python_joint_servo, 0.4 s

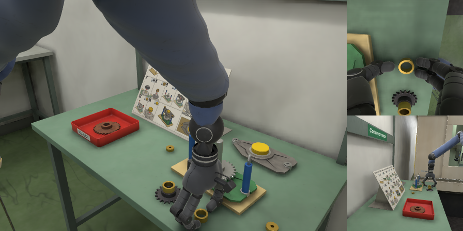R joints 55 138 -93 129 -54 3 -55, 78 -750 3, 0 0 -100, -73 68 0, 47, tips 0 -35 159, 15 34 160, -15 34 160. Torso joints 588. Base. Camera -477 -731 562, 90 8 -44, 9 -100 0
arm.servo_j([0.964, 2.403, -1.616, 2.254, -0.935, 0.060, -0.965])
arm.gripper.move(0.047)
arm.move_thumb(0.000, -0.035, 0.159)
arm.move_index(0.015, 0.034, 0.160)
arm.move_middle(-0.015, 0.034, 0.160)
torso.move(0.588)
base.move(0.000, 0.000, 0.000)

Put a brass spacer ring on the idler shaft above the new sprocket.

arm.servo_j([0.965, 2.405, -1.616, 2.255, -0.935, 0.059, -0.966])
arm.gripper.move(0.022)
arm.move_thumb(0.000, -0.023, 0.159)
arm.move_index(0.015, 0.020, 0.160)
arm.move_middle(-0.015, 0.020, 0.160)
